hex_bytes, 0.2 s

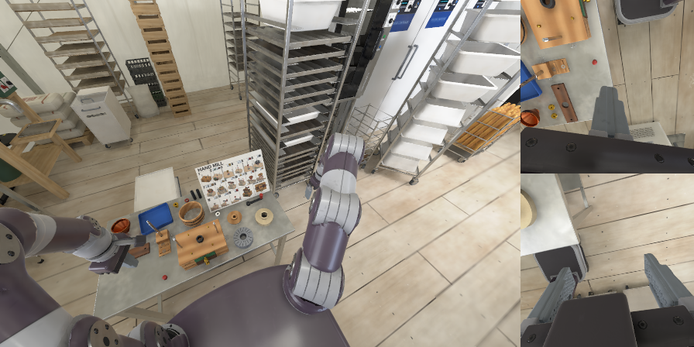R 284 719 535, 0 100 0, 92 0 39, 94. L -412 599 168, 0 100 0, 5 0 -100, 0. Base. Camera 974, 0 73 68, 100 0 0

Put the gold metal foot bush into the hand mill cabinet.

8047FF8018008008000007FE7FC801800800800FFE84491974E
